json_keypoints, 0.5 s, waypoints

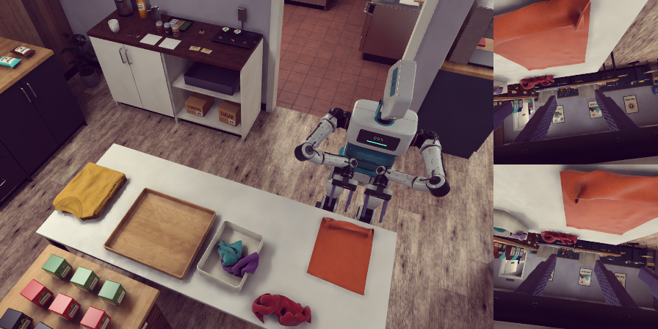R 463 -98 180, 94 -1 -34, 1 100 0, 76. L 463 80 181, 94 0 -35, 0 100 0, 77. Base. Camera 1550 -184 1721, -59 -24 -77, -36 93 -1
{"right": {"points": [350.3, -97.7, 220.7, 462.9, -146.7, 180.0, 463.4, -50.2, 179.8]}, "left": {"points": [350.6, 80.5, 222.8, 463.1, 128.9, 181.1, 463.1, 32.0, 181.2]}, "base": [0.0, 0.0, 0.000]}

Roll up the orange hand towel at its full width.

{"right": {"points": [350.4, -97.8, 138.1, 462.9, -146.7, 97.3, 463.5, -50.3, 97.2]}, "left": {"points": [351.0, 80.5, 140.5, 463.6, 128.7, 98.9, 463.5, 31.8, 99.0]}}
